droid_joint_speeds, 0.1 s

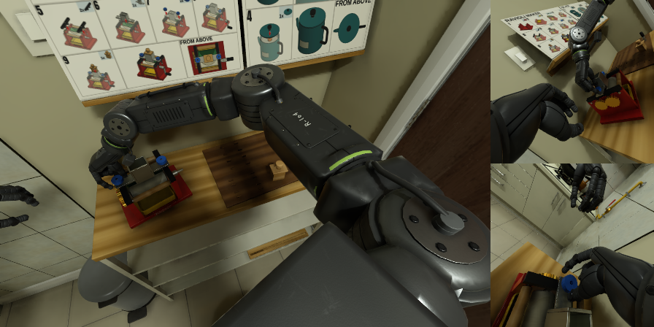R joints 88 20 -102 73 102 -41 -18, 592 20 140, 1 -1 -100, 40 92 0, 11, tips -3 22 105, 28 54 106, 6 37 61, -8 34 55, -18 33 49. L joints 76 62 -87 95 134 -30 -60, 568 184 199, 23 -39 -89, -45 77 -46, 20, tips 12 -23 104, 18 -56 105, 3 -55 105, -10 -56 102, -23 -58 92. Torso joints 741. Base. Head -38 50. Camera 116 -46 607, 51 -40 -76, -62 -79 0

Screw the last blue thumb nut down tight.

[0.00, -0.01, 0.00, 0.00, 0.00, 0.00, 0.01, 1.00, 0.039, 0.034, -0.001, -0.034, -0.046, -0.010, 0.000, 0.000, 0.000, 0.000, 0.000, 0.000, 0.000, 0.000, 0.000, -0.01, 0.00, 0.01, 0.00, 0.01, 0.00, -0.01, 0.75, 0.000, 0.000, 0.000, 0.000, 0.000, 0.000, 0.000, 0.000, 0.000, 0.000, 0.000, 0.000, 0.000, 0.000, 0.000, 0.000, 0.000, 0.000, 0.00, 0.00, 0.00]
